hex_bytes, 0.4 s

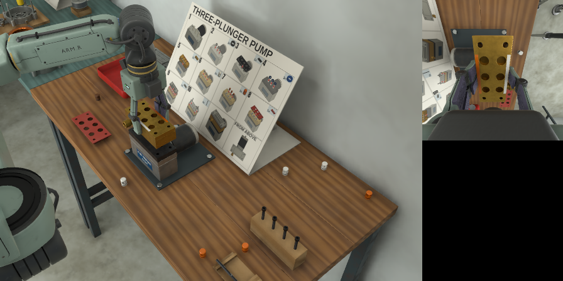R -150 676 780, 0 100 0, -78 0 -63, 56. Base. Camera 826, -1 69 72, 100 1 0

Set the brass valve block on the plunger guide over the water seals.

7D47FB8567FC80E7FC9D7800800800
